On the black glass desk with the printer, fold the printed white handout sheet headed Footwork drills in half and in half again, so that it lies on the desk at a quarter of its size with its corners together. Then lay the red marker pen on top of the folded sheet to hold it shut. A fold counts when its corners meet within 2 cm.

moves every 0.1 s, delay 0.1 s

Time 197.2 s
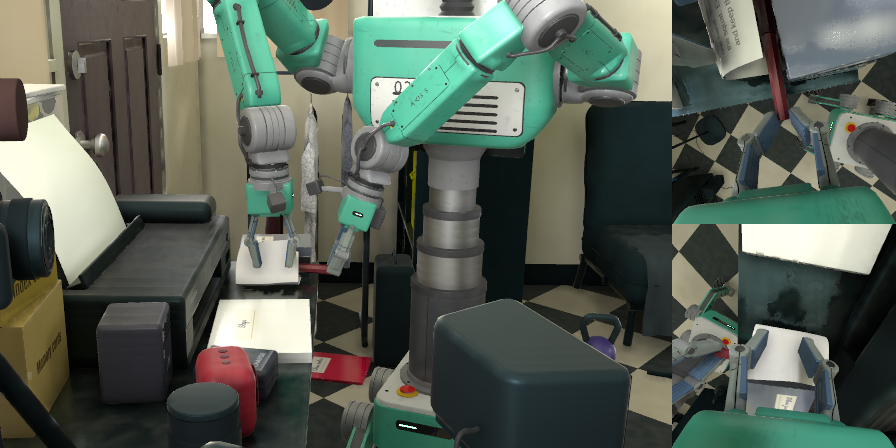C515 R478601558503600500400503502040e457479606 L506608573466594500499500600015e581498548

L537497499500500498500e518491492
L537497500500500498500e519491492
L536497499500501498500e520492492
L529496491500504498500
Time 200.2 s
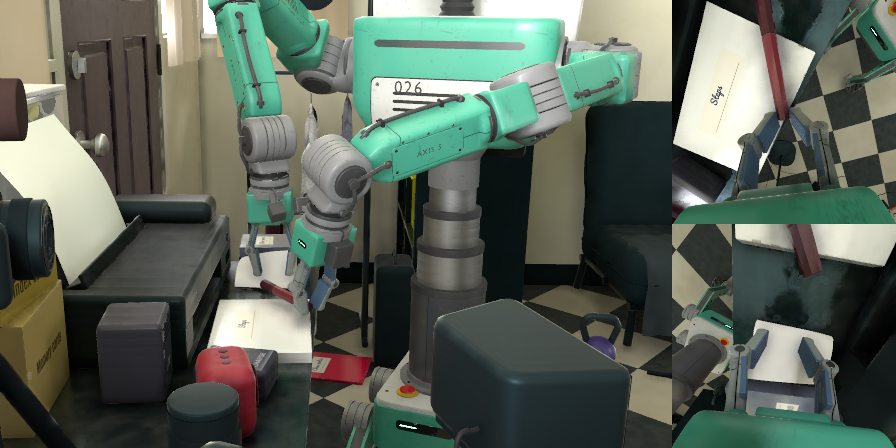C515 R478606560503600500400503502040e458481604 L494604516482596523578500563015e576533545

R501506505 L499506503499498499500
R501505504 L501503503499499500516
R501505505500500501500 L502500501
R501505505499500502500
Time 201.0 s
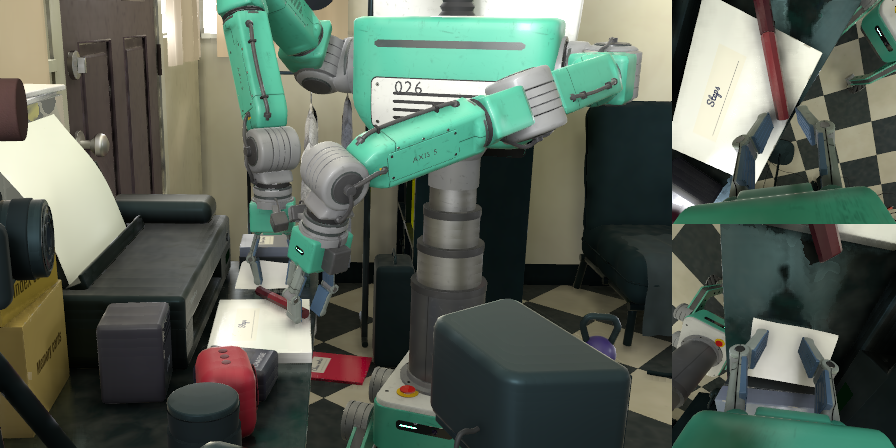C515 R478611563500600500400500502040e463481601 L493607516482596521576500565032e575535546

hold
hold
hold
R501504497501497500500 L501490501
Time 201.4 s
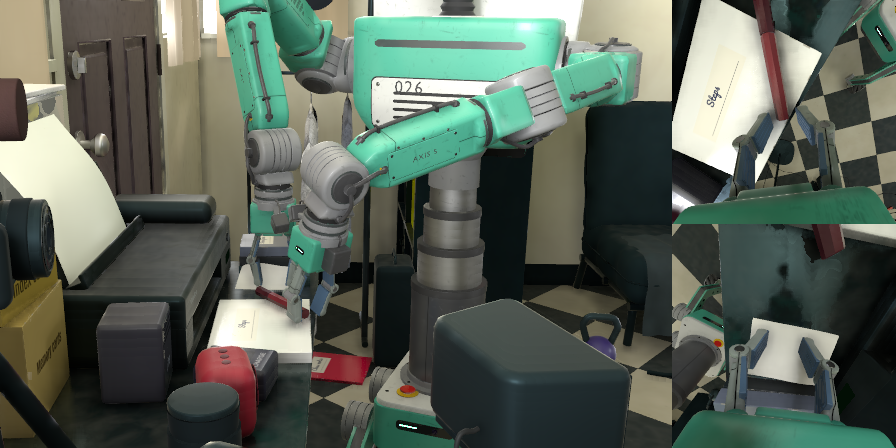C515 R478611563500600499400500502040e463482601 L493607516482596521576500565032e575535546

R501503493501494500500 L502481502
R501503490500493500500 L504478503498502501500
R502504489500493500500 L507482505496505503500e520484485
R502503490500493499500 L512488509492509507500
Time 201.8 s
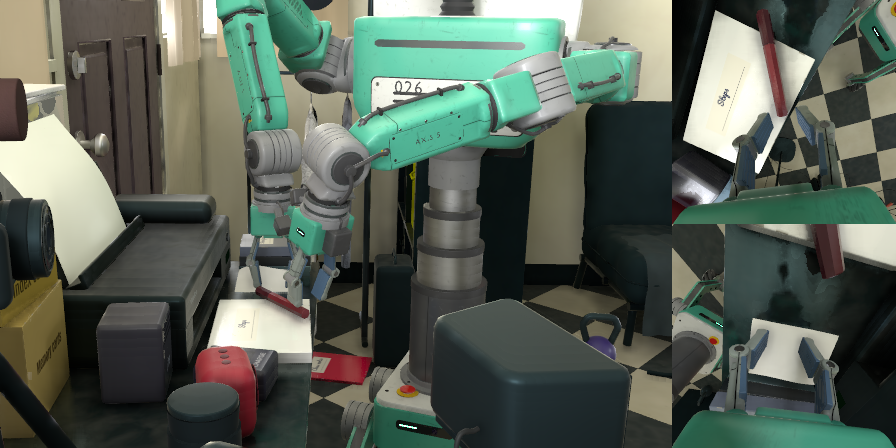C515 R478611559499600500400499492040e462484600 L494599518481596519578503562032e580528542

R502503490500494499500 L516492513490512511500
R502503491500494500500 L519493517488515513500
R502503490500493500500 L521493519486517514500
R502503489500492500500 L520494520486517514500e538482488
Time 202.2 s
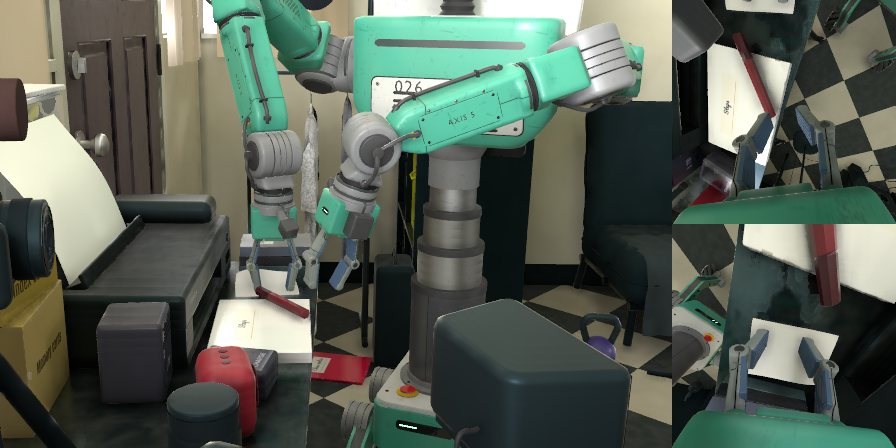C515 R478611555499600500402499483040e460487599 L502597524466594506587529541032e599516533

R501503489499493499500 L518494521486517514468e534486491
R501503492501495495500 L515495522487516513500e526486495
R500501496503497489500 L511496523488513513500e518487498
R498499500503499484500 L505499524491507511500e508491500
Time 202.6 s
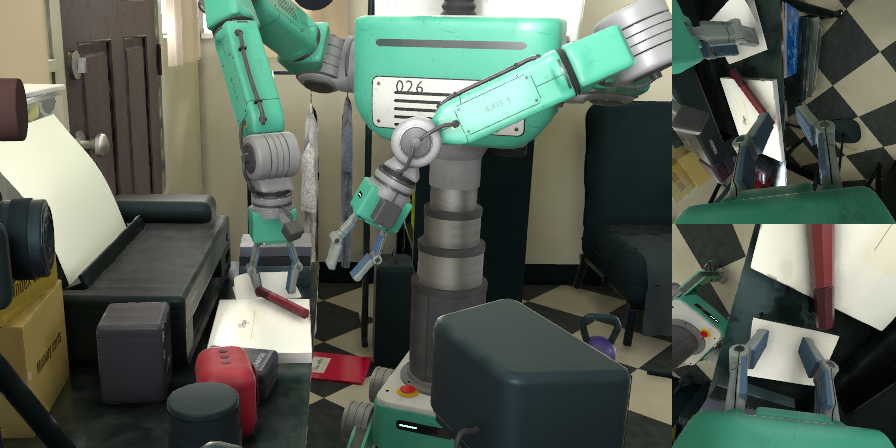C515 R479611551506600502403507475040e453492601 L508595534448585497585552513021e611509531

R497498501503500483479 L499501526496500508500e502501499
R498500501503500487500 L495502527498496507500
R499501501502500493460 L492503527499494508500
R501502501 L490503527499493508500
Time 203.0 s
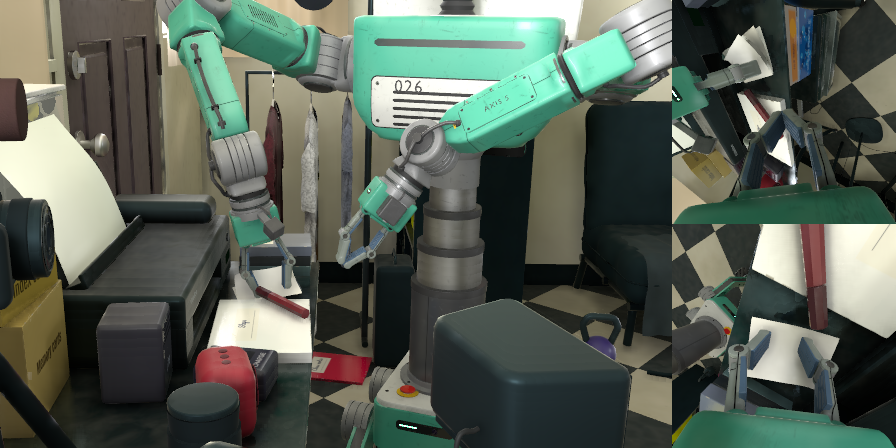C515 R477610551523597506406524476036e441499606 L506596545439578491577562513000e611513530

R502503502 L490503526499493508500
L489503527499494508500
R501502501 L489503527499494508500
L492502520499496507500
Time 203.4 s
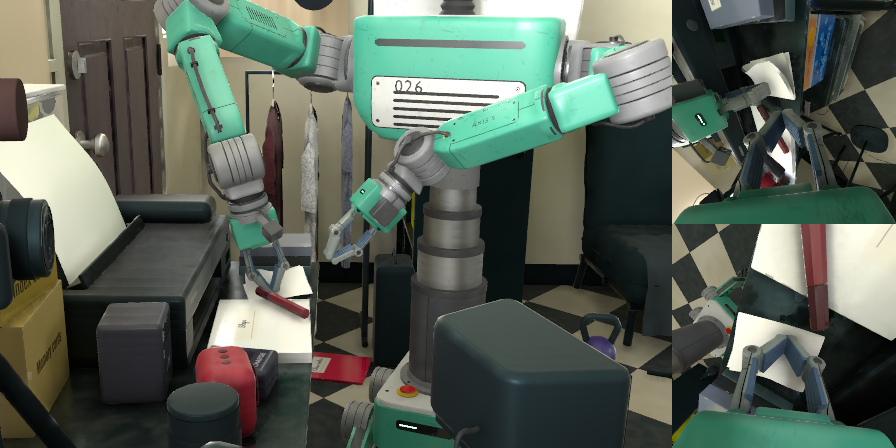C515 R478611551524597506406525476001e440500605 L501598556431571483568571519000e608528530

L497500509
hold
hold
hold
hold
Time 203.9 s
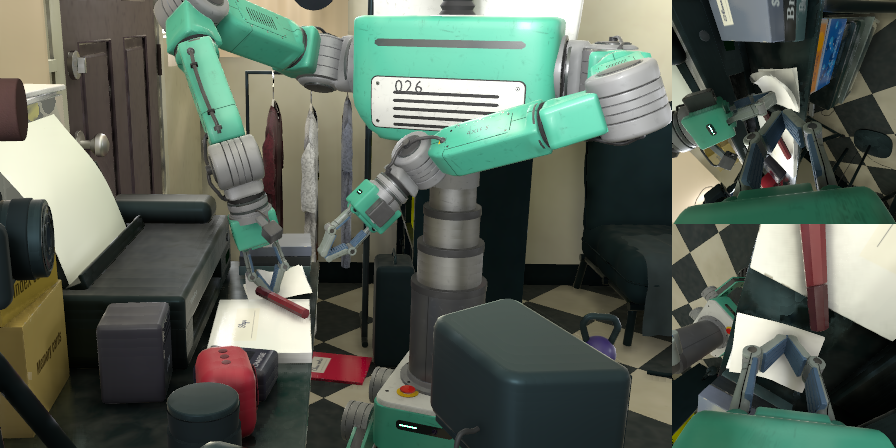C515 R478611551524597506406525476001e440500605 L500598559429569482566573520000e607531530

hold
L501500500
hold
L501499500
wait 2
L490503497
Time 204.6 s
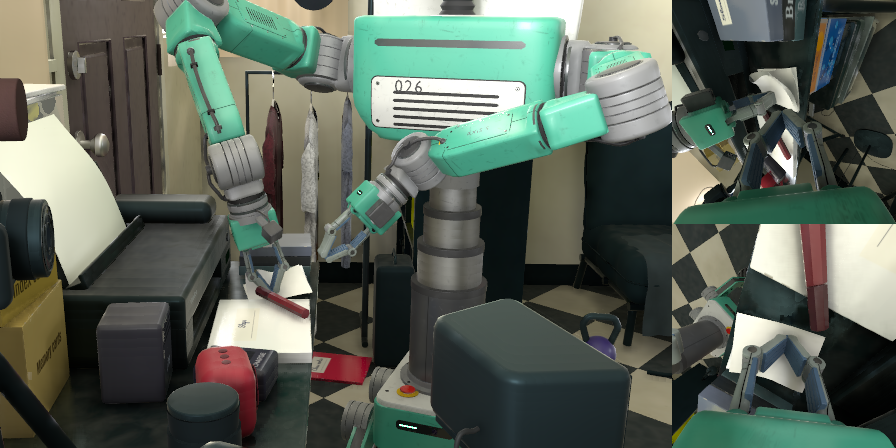C515 R478611551524597506406525476001e440501605 L500599558429569482566573520000e607531530

L480507494
L479509495500501500500
L484510496e487510505
L491513498500501500500e494514503
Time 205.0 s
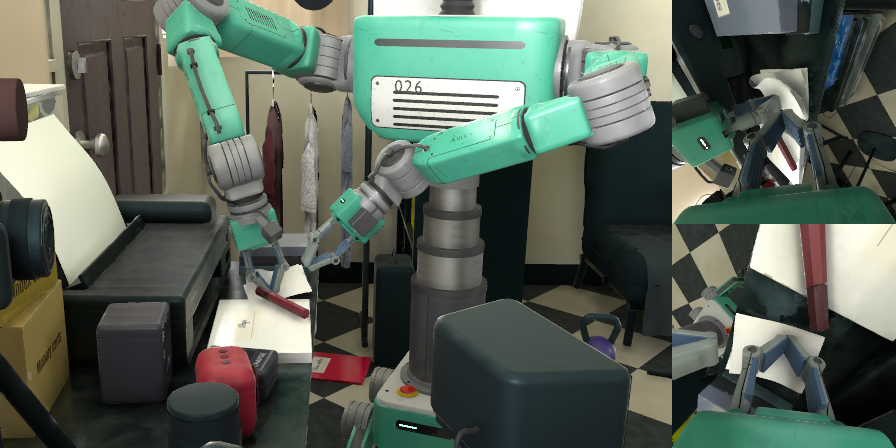C515 R477611551524597506406525476001e440501605 L491603556429569483566573519000e601534532

L496515500e495514503
L499514501
L501512502
L501509501
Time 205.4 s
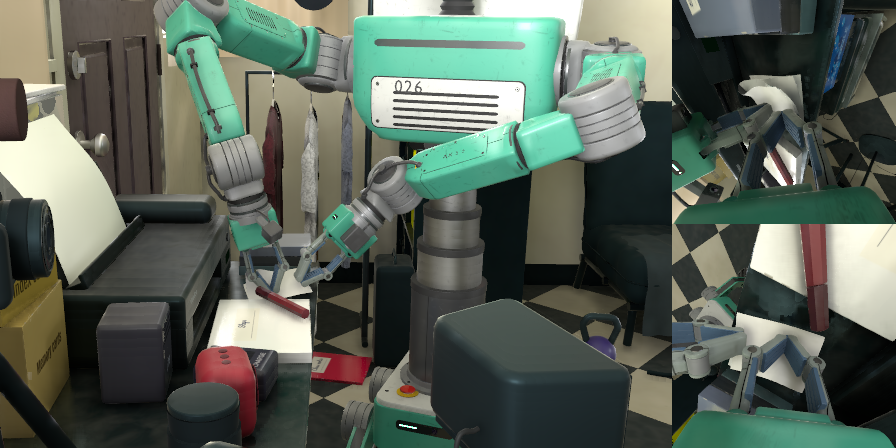C515 R478611551524597506406525476001e440501605 L490609556429569483566573518000e599539533

L501508501
L501505501
hold
hold
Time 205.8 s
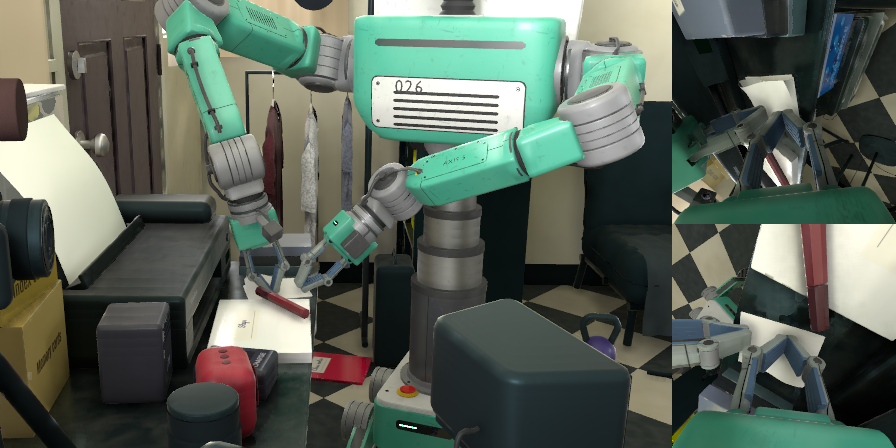C515 R478611551524597506406525476001e440501605 L490611556429568483566573518000e599540533

R499489501
R498477500500500500531e496491508
R499472495499498501500e499490506
R502474488499495503500e506491499
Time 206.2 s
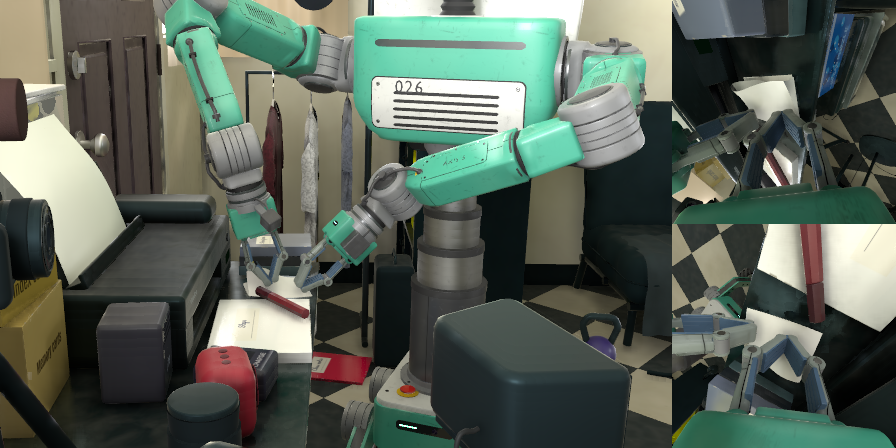C515 R477604551524597506406524475001e440497608 L490611556429568483566573518000e599540533

R507481475497488507500
R512487463495480511500
R516490456494475514500
R515490456493476514500
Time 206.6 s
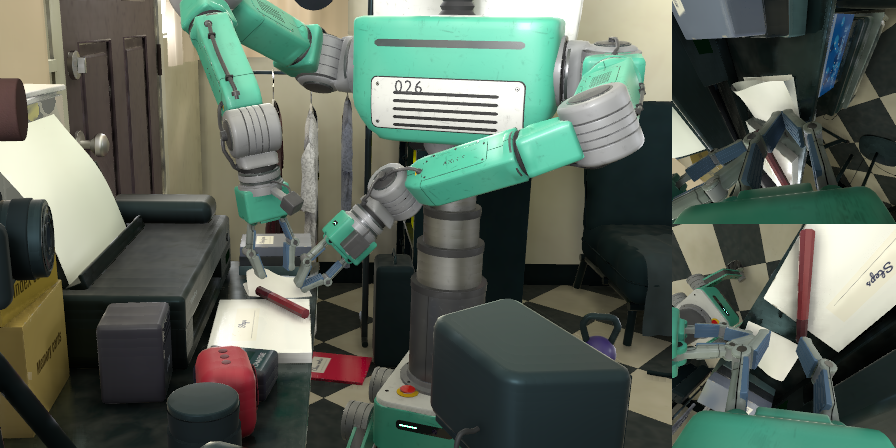C515 R481598536508600504414509449035e452495599 L490611556429568483566573518000e599540533

R510493473495486509500
R504497491498495503500
hold
hold
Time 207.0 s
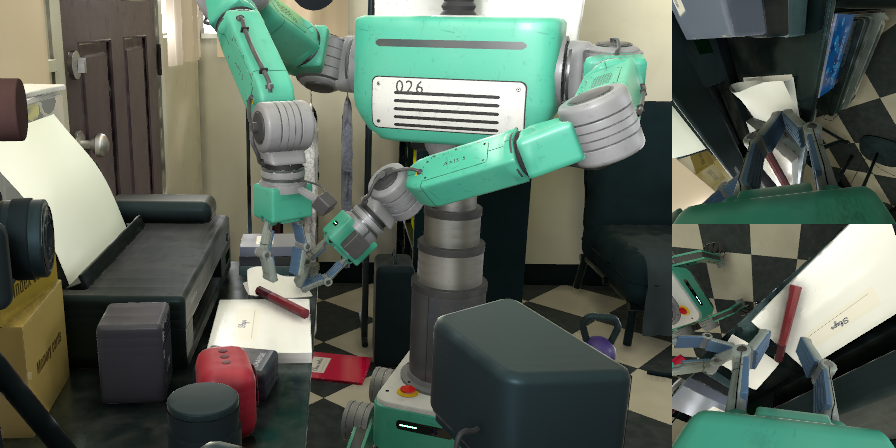C515 R484596529500600500421500438035e459495596 L490611556429568483566573518000e599540533

hold
hold
R499499501
hold
R499499500
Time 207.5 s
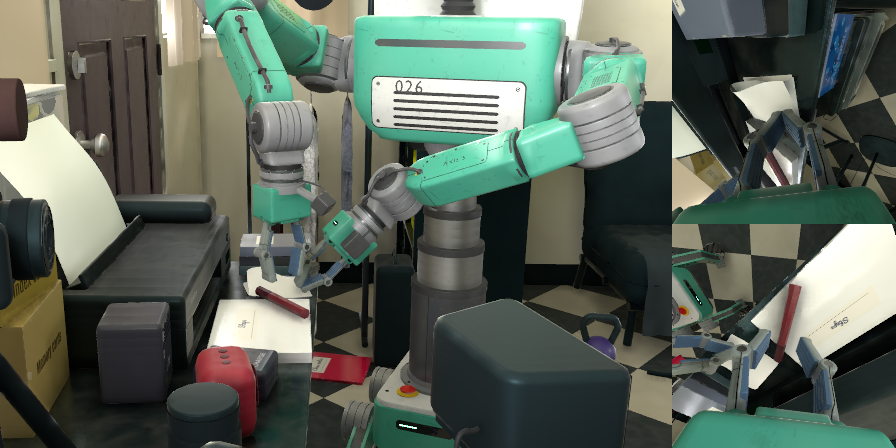C515 R483596529500600500421500438035e458495596 L490611556429568483566573518000e599540533

hold
hold
hold
R500509501
R500519500
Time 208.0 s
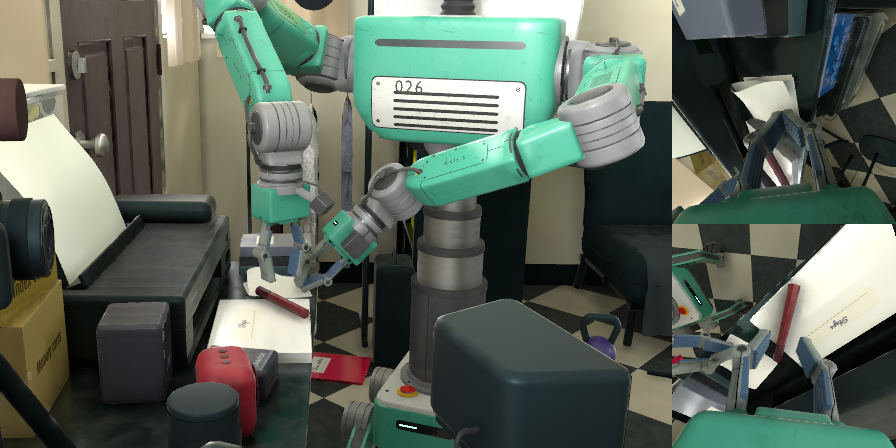C515 R483597529500600500421500438035e458496595 L490611556429568483566573518000e599540533

R500520500
R501516500
R501512500
R500511501
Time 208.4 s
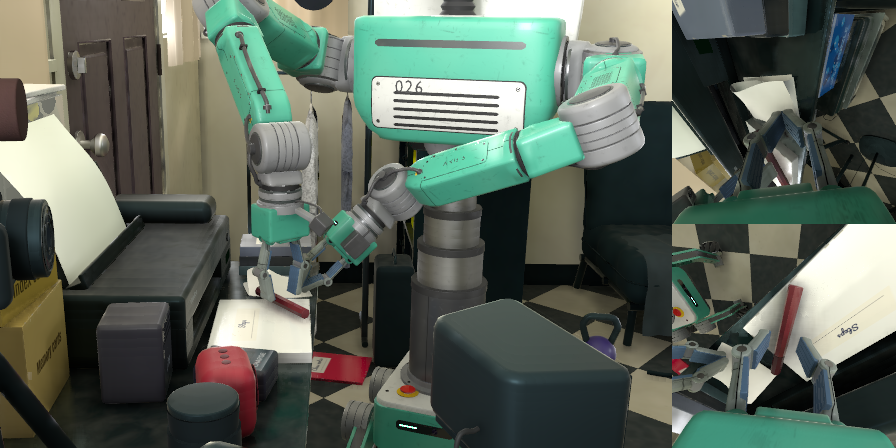C515 R483605529500600500421500438035e459501593 L490611556429568483566573518000e599540533

R500506501
hold
hold
R500498500500499500465
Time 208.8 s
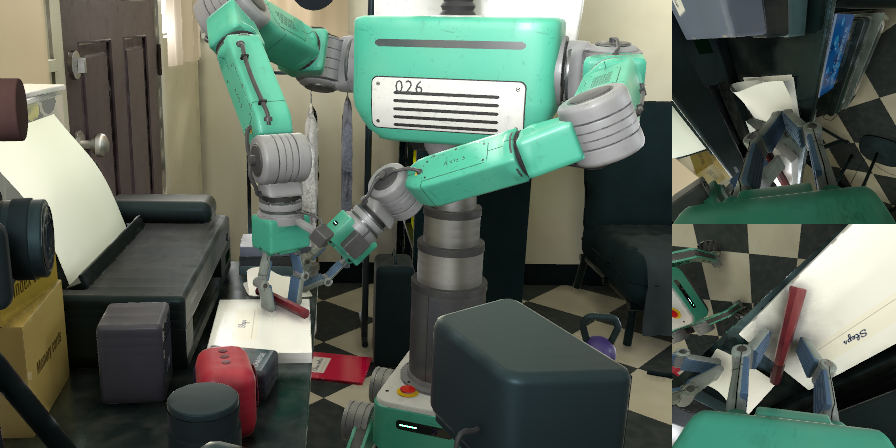C515 R483608529500600500421500438035e459502593 L490611556429568483566573518000e599540533

Re497505500
R500499501500500500500
hold
R501499501
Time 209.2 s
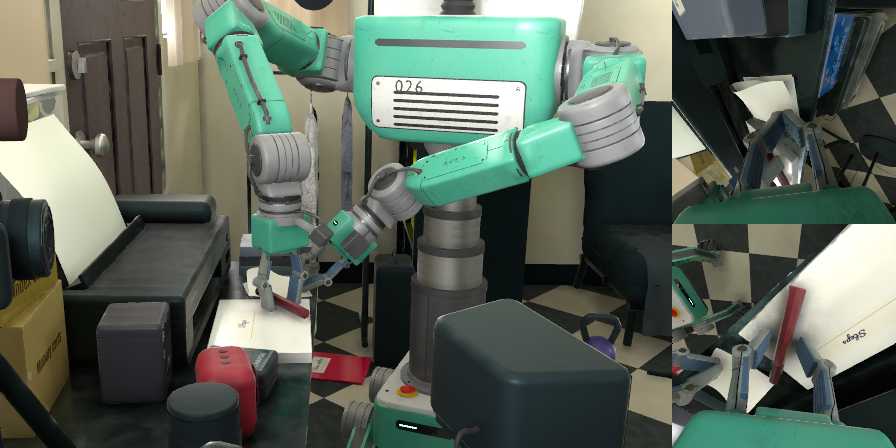C515 R483608529500600500422500438017e459503593 L490611556429568483566573518000e599540533

hold
hold
hold
R500486501500501500500
R499474504500502500500
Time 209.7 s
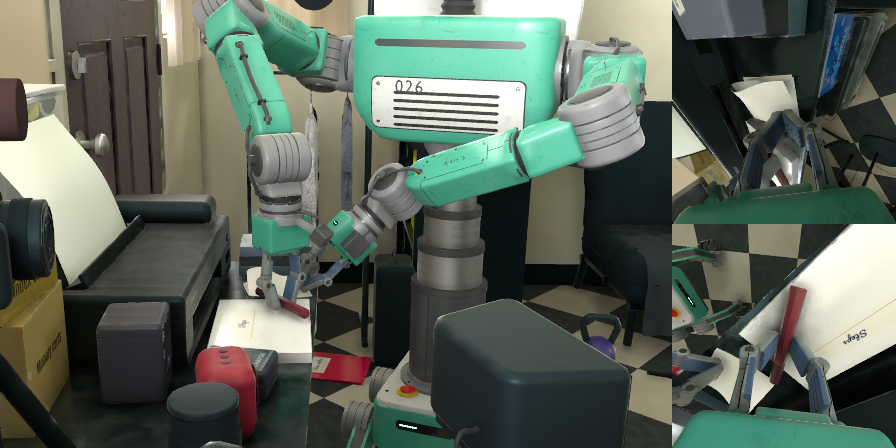C515 R483607529500600500421500438014e459501593 L490611556429568483566573518000e599540533

R499474511500504500500
R498483519500506500500
R497492528500509500500
R496497535501511500500e491483514
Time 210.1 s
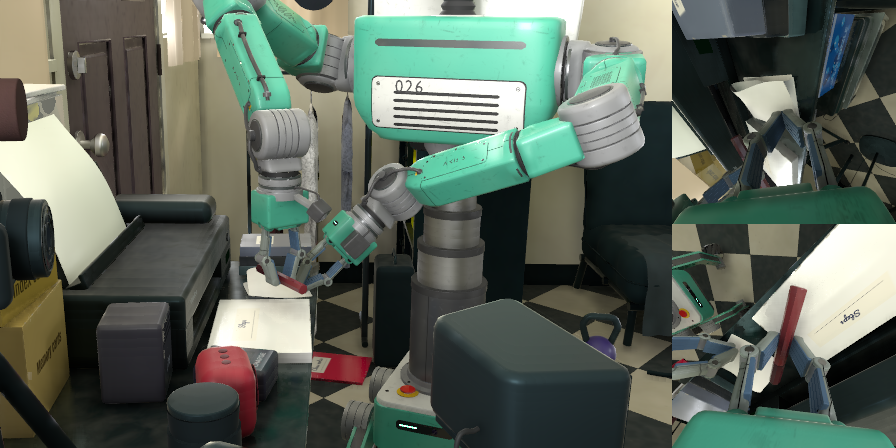C515 R482598535500600499417500444014e456491599 L490611556429568483566573518000e599540533

R496500539501511500500e491484514
R496501539500512500500e494483514
R497501539500512500500
R497501536501511500500
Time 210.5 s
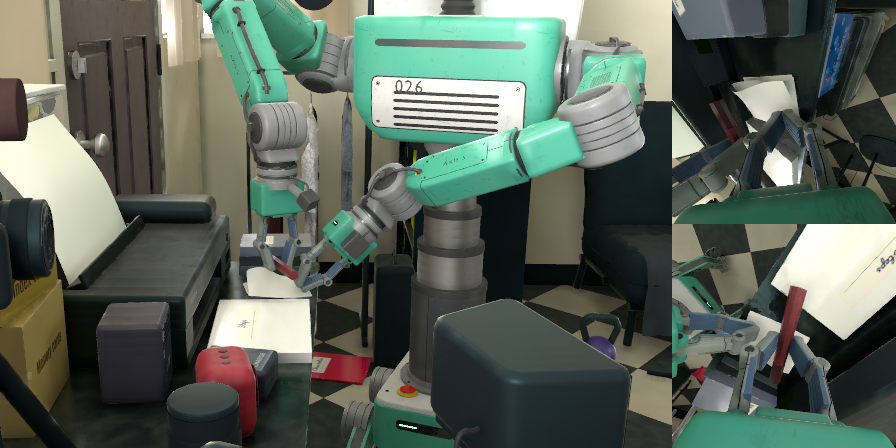C515 R480599551500600499408500460014e454482605 L490611556429568483566573518000e599540533

R498500522501507500500
R499499508
hold
hold
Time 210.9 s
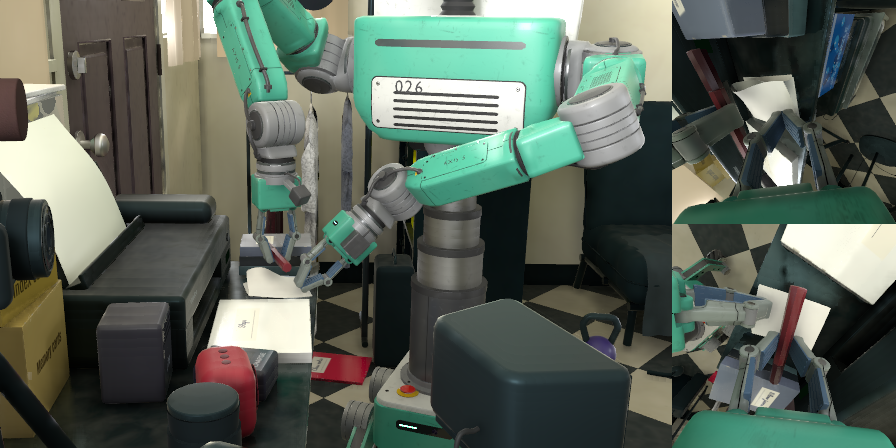C515 R479599559500600500405500468014e454479607 L490611556429568483566573518000e599540533

hold
hold
R502499499
hold
hold
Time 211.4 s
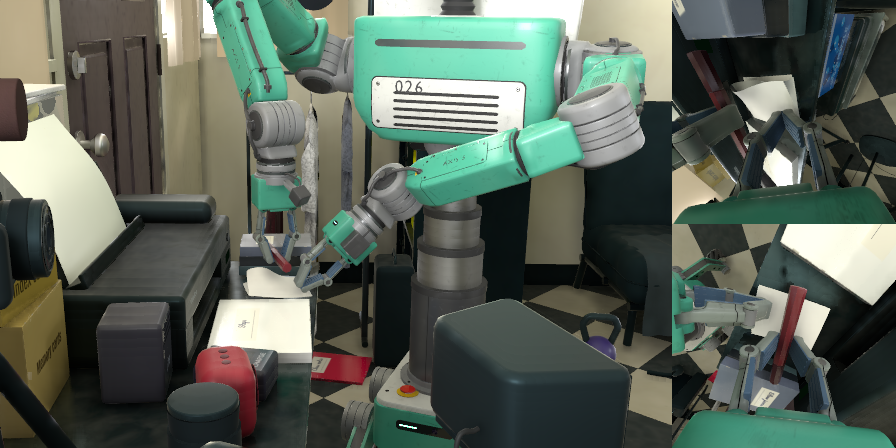C515 R479599559500600500405500468014e455480607 L490611556429568483566573518000e599540533

hold
R500507501500499500500
R500515501500498500500
R500517501
R500515502
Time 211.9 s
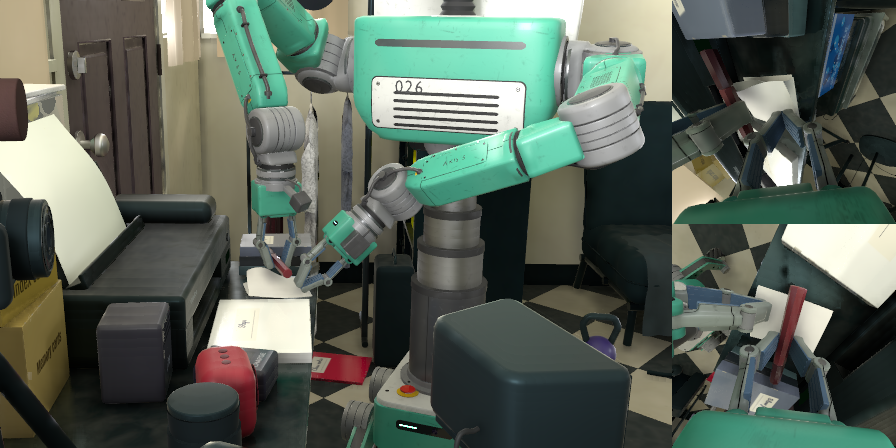C515 R479604559500600500406500466014e455483604 L490611556429568483566573518000e599540533

R500513503
R500511503
R500508502
R500506502 L501502501
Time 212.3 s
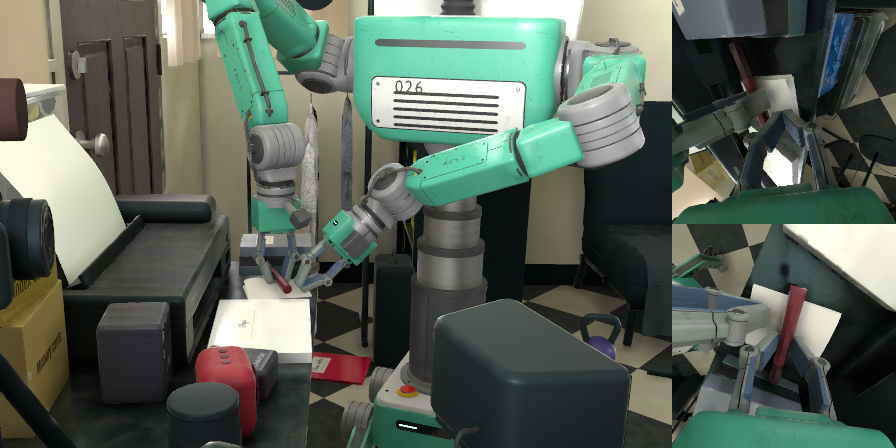C515 R479610560500600500406500466014e457485602 L490611556429568483566573518000e599540533

R500503501 L502495501
L504487502
L509480502
R501501502 L516477503
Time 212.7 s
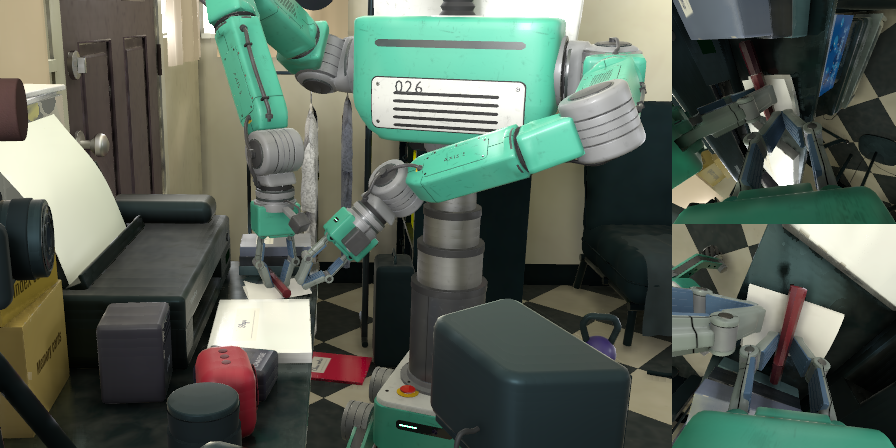C515 R479611560500600500406500466014e457486602 L491608557429569483566573519000e601536532

L524475504
L530474505e525484492
L535476506e530487492
L539479506
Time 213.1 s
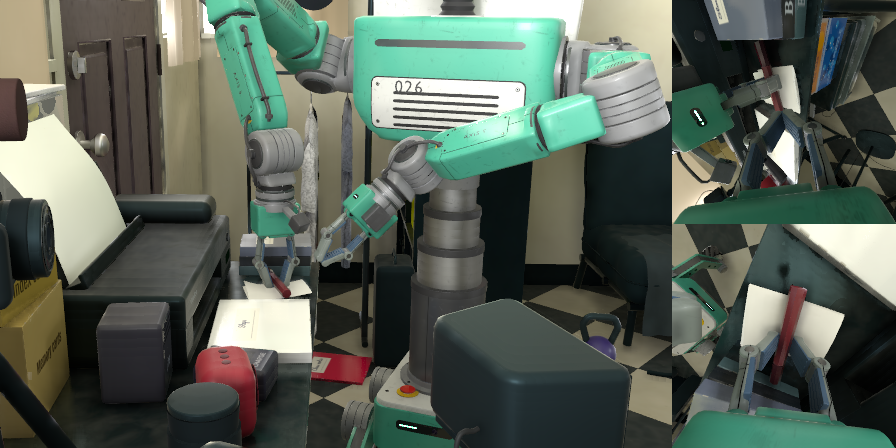C515 R479611560500600499406500466014e457485602 L502597558429569483566573518000e611530529

L543481505
L543483505
L527490504
L509496502
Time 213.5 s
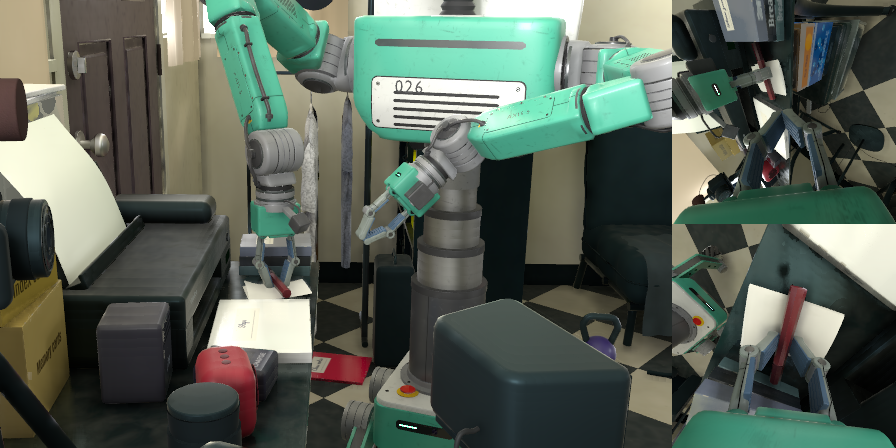C515 R479611560500600499406500466014e457485602 L519590560429568483566573519000e625524527

hold
hold
hold
hold
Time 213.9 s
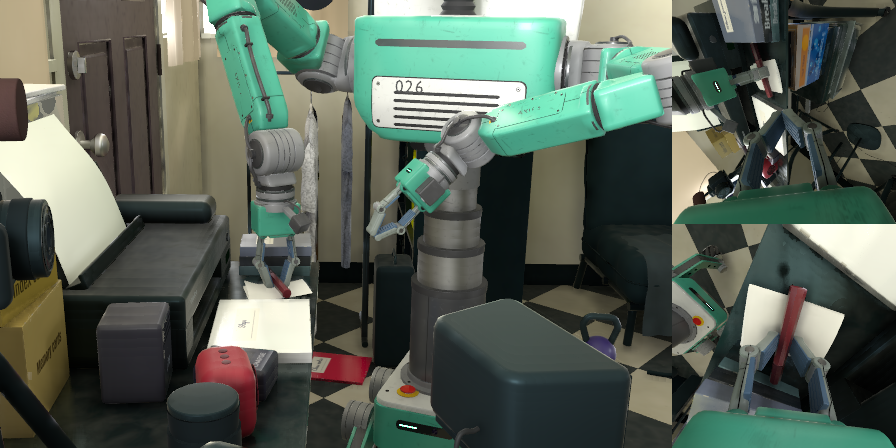C515 R479611560500600500406500466014e457485602 L520590561429569483566573519000e625524527

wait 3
R500499501498499499500e496502501
R500497501495499498500e496499504
R500497502493500498500
R500496502493500498500
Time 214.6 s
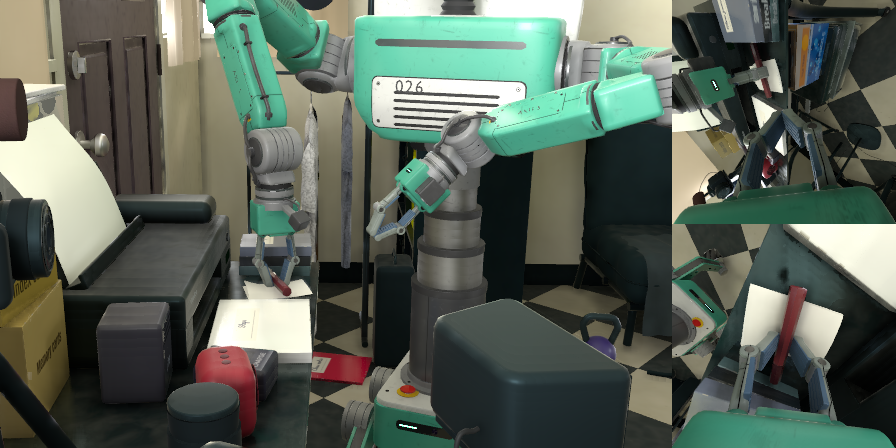C515 R479610560502600495406500465014e457483603 L520590561429569483566573519000e625524527

R501496502493500498500
R501496502493500497512
hold
L500499501
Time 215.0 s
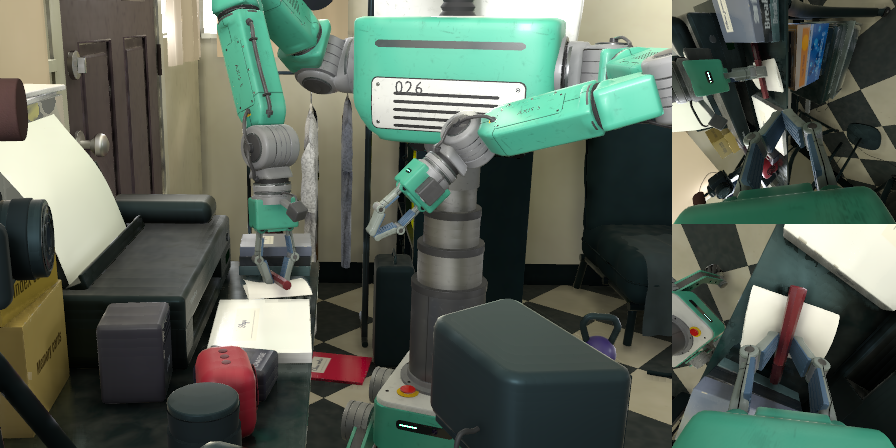C515 R479609560506599485406500465015e459480604 L520590561429569483566573519000e625524527

hold
hold
R500498501499500500500
hold
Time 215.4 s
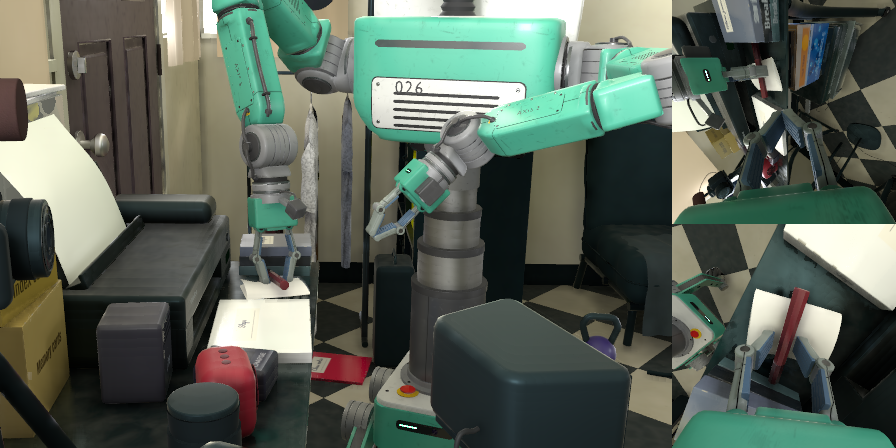C515 R479609560506599485406500465027e460480604 L520590561429569483566573519000e625524527

R501497501
R501496501
R500495501
R500495502
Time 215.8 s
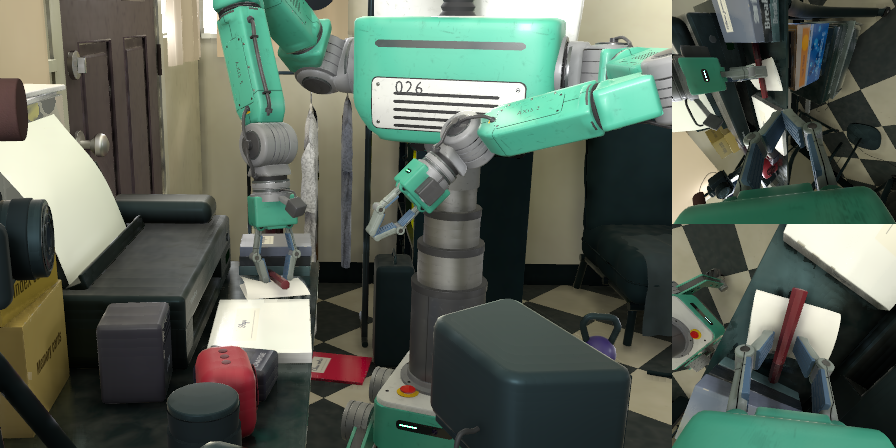C515 R479608560506599484406500465027e459479605 L520590561429569483566573519000e625524527

R501496502
R501496501
hold
hold
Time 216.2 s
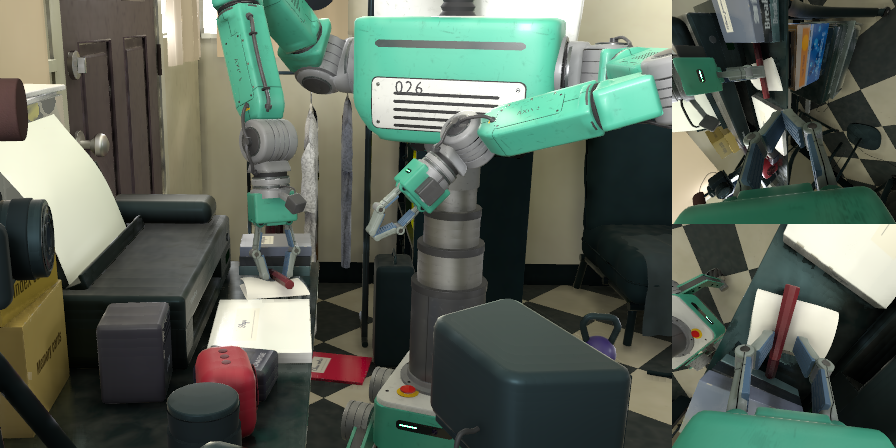C515 R478607560506599484406500465027e459478606 L520590561429569483566573519000e625524527

hold
hold
hold
R500498502
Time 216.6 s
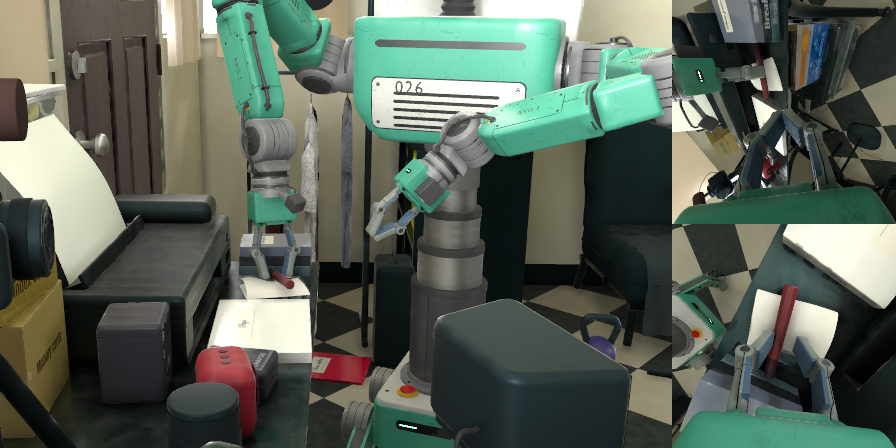C515 R478607560506599484406500465027e459478606 L520590561429569483566573519000e625524527

hold
hold
R501499501
hold
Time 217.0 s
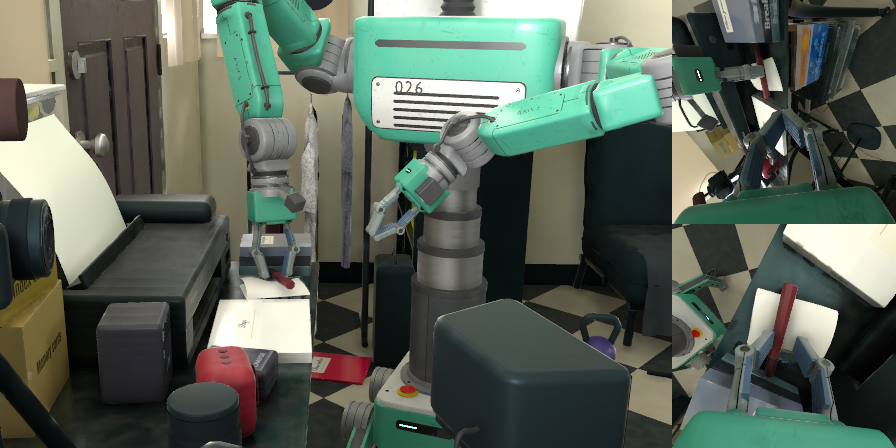C515 R478607561506599484406500465027e459478606 L520590561429569483566573519000e625524527

hold
R502498502
R503498502
R504498502
